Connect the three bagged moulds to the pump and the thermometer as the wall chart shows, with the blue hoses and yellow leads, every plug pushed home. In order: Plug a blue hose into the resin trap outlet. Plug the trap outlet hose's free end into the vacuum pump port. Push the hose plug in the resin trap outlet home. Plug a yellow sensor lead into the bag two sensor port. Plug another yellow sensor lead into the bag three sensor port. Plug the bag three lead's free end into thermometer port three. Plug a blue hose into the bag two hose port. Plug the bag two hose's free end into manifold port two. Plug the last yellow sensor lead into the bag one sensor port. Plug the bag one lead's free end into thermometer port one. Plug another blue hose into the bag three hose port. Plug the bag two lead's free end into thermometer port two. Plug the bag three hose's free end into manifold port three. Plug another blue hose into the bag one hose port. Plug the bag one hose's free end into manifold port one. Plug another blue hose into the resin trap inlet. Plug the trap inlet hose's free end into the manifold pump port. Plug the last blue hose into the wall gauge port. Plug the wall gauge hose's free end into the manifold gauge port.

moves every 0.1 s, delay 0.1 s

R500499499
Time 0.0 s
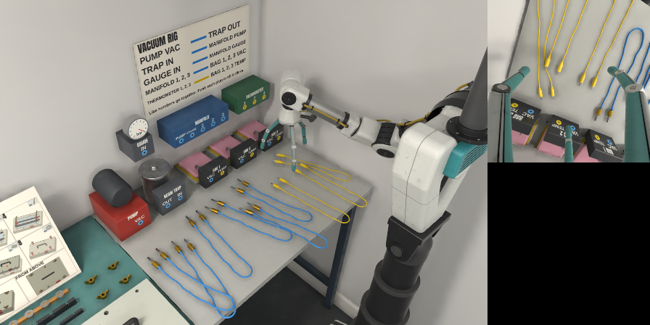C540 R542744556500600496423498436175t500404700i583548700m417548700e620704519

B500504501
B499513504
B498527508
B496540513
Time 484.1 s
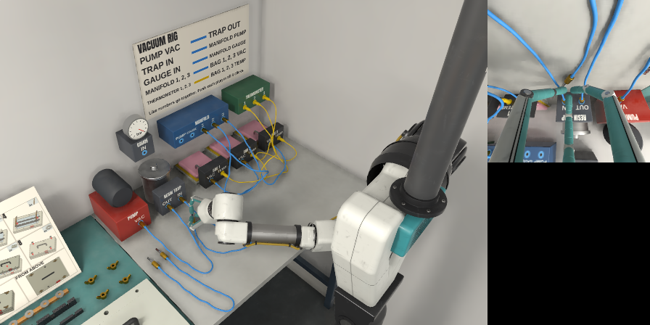C540 R460761490455572553411463474010t500488699i510506699m490506699e580725440

R496501497498514499500t500498500m498501500
R496502497498515499500t500497500i503502500m497502500
R496503498498515499500t500497500
R496504498498515499500t500497500i503501500m497502500
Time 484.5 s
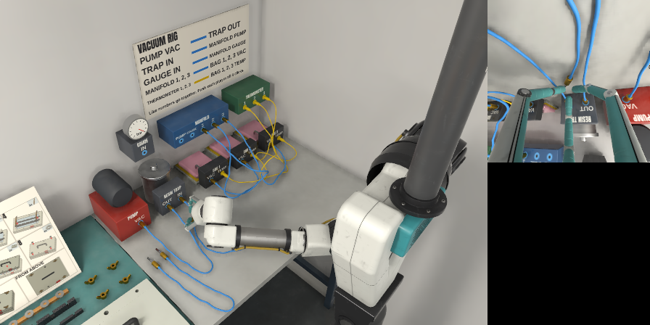C540 R459762490464573558408463489017t500485699i513508699m487508699e573725435

R497505499498516499500t500497500i503502500m497501500
R497505499498515499500
R497506499499512499500
R499508499499508499500t500501500i500499500m501500500
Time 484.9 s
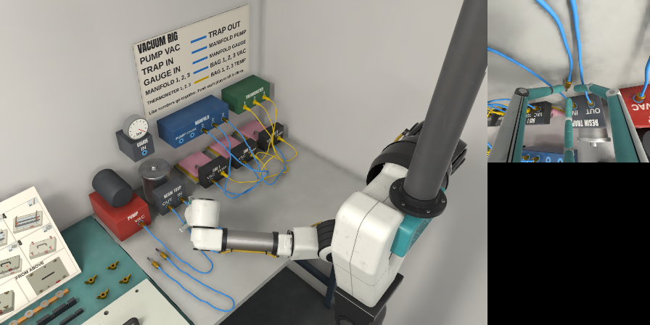C540 R458764491475575561407464506024t500481699i516510699m484509699e564723431

R499508500t500505498i494496498m506497498
R500508500500502500500t500501500i499499500m501500500
R500507500t500499501i501501501
R500506500
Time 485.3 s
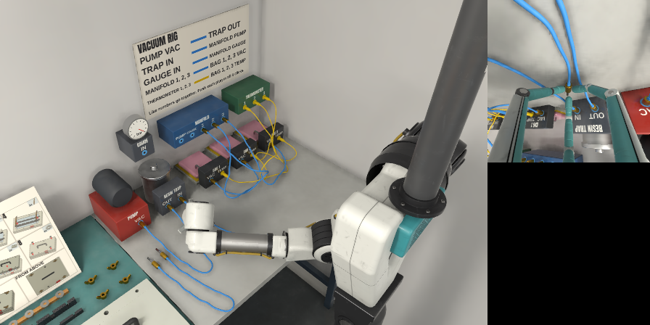C540 R458767491479576562407465511019t500484699i513508698m486508699e560721430

Rt500499500
hold
Ri502500500
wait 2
R501501499i502499501
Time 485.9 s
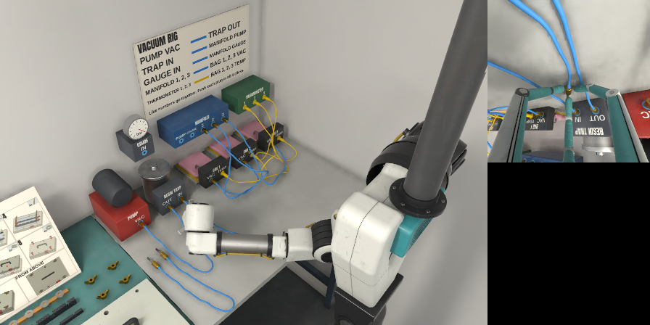C540 R458768491479576562407465511022t500483699i515510699m485509699e560721430

Rt500501501i499498501m501499501
Rt500504500i497497500m503498500
Rt500504500i496496500m504498500
Rt500505500i495496500m505497500
Rt500499500i500499500
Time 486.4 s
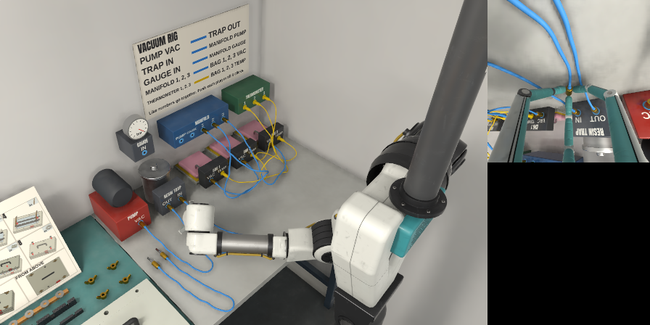C540 R458769491479576562407465511015t500487699i512509700m488507699e560721430

Rt500504499i494495498m505497499
Rt500508497i489492495m509495496
Ri489492496
R500500499
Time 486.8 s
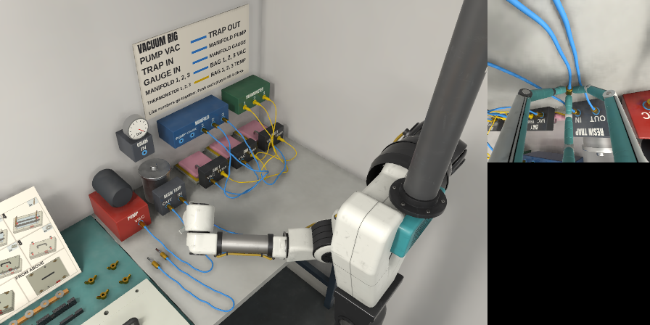C540 R458769491479576562407465511012t500488699i511508700m490506699e561721430

hold
Rt500507498
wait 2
R500499499
R500498499
R500496499
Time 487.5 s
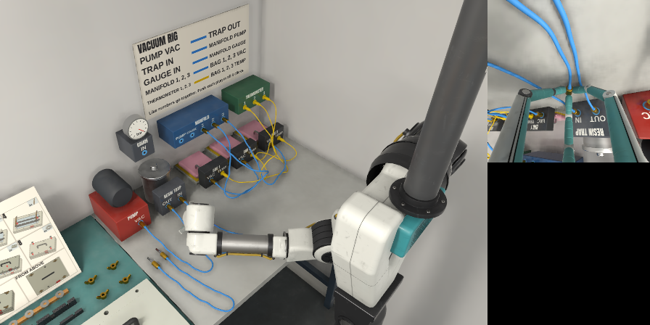C540 R458769491479576562407465511012t500488699i511508700m490506699e561721430

R500495499t500506499i492493497m507496498
R500493499t500505499i493494497m505497498e499499504
R500492498e499499504
R500492499
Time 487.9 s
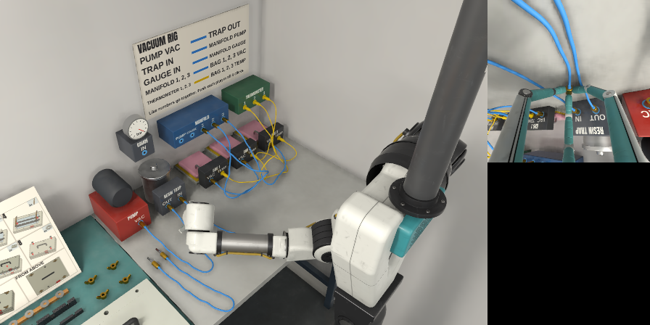C540 R458768491479576562407465511012t500487699i511508700m491505699e561721430

R500493498
hold
hold
R500498499
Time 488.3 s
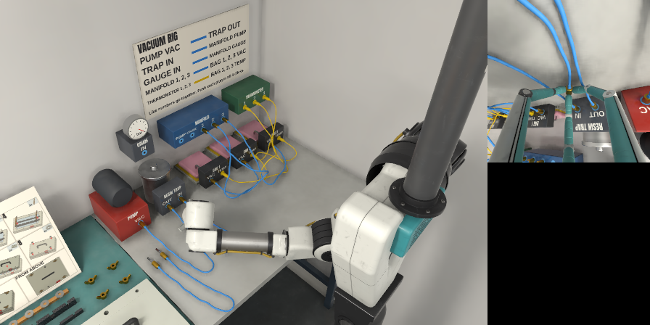C540 R458766491479576562407465511012t500487699i511508700m491505699e561721431

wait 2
R501499498500497500500
R502498497500493500500
R503498497500488500500
R503496498500485500500
